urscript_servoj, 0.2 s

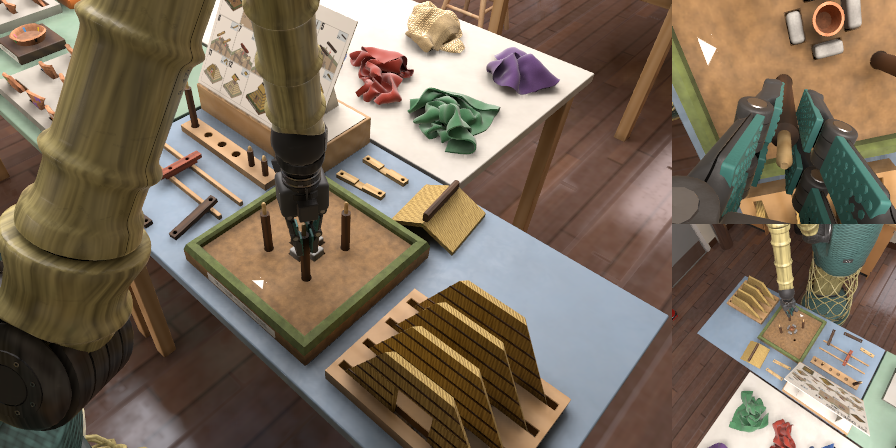R joints 155 16 -13 136 -28 -16 -22, 496 -361 115, 2 1 -100, 49 -87 0, 14. Torso joints 625. Base. Camera -172 -583 877, 68 16 -72, 24 -97 0
servoj([2.7018, 0.2835, -0.2290, 2.3717, -0.4821, -0.2864, -0.3817])
rq_move(224)
set_torso([0.625])
set_base([0.000, 0.000, 0.0000])

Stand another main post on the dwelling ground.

servoj([2.6866, 0.2865, -0.2304, 2.3709, -0.4847, -0.2677, -0.3825])
rq_move(238)
set_base([0.000, 0.000, 0.0001])
